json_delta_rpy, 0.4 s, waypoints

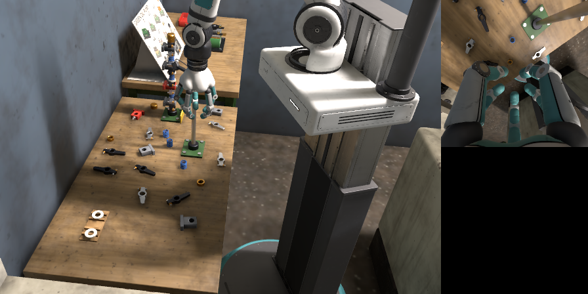R 320 -186 261, -1 0 -100, -90 43 1, 43, tips 0 -32 146, 27 -9 146, 16 23 146, -17 23 146, -27 -9 146. Base. Camera 596 873 937, -26 -76 -60, -96 28 6

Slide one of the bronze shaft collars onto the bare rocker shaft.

{"arm": {"position": {"x": 4.6, "y": 35.4, "z": -98.3}, "rotation": {"roll": 0.1, "pitch": -0.8, "yaw": 8.7}, "grip": 0.22, "thumb": {"thumb_x": 0.0, "thumb_y": 0.8, "thumb_z": 1.1}, "index": {"index_x": 0.7, "index_y": -0.7, "index_z": 0.8}, "middle": {"middle_x": 0.1, "middle_y": 0.9, "middle_z": 1.0}, "ring": {"ring_x": -0.8, "ring_y": 0.8, "ring_z": 0.8}, "little": {"little_x": -0.2, "little_y": 0.3, "little_z": 1.1}}}
